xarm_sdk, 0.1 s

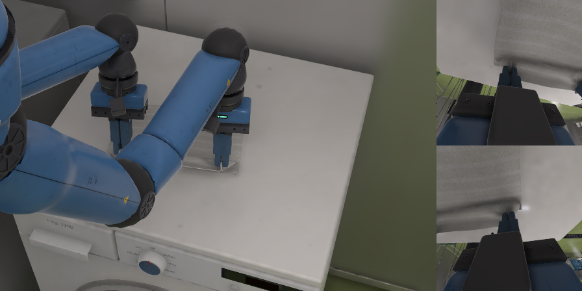R 544 -318 893, -19 -5 -98, 23 -97 0, 3. L 512 -130 892, -27 -6 -96, 23 -97 0, 6. Camera -246 -562 1820, 65 21 -73, 31 -95 1
right.set_servo_cartesian([544.4, -317.9, 892.5, 179.9, 11.2, 13.0])
right.set_gripper_position(24)
left.set_servo_cartesian([512.1, -130.5, 892.3, 180.0, 15.8, 13.1])
left.set_gripper_position(56)

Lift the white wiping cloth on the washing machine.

right.set_servo_cartesian([551.2, -316.3, 890.3, 180.0, 14.4, 13.0])
right.set_gripper_position(46)
left.set_servo_cartesian([518.4, -129.3, 889.4, 179.9, 15.8, 13.0])
left.set_gripper_position(44)
